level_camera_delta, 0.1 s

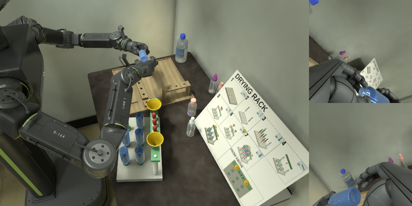R -49 641 811, -16 37 92, 99 1 17, 47, tips 13 10 105, 20 69 106, 5 69 105, -9 34 56, -18 33 50. L -64 663 901, 19 -27 -94, -97 -21 -14, 12, tips 13 -26 105, 20 -51 105, 5 -50 106, -8 -35 49, -18 -34 44. Base. Camera 875, -1 75 67, 100 1 0

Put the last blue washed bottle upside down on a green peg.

R499503513500500500501t500500500i500500500m500500501r500500500l500500500 L500500500500500500488t501491497i499504499m500506498r500500500l500500500 B500500500
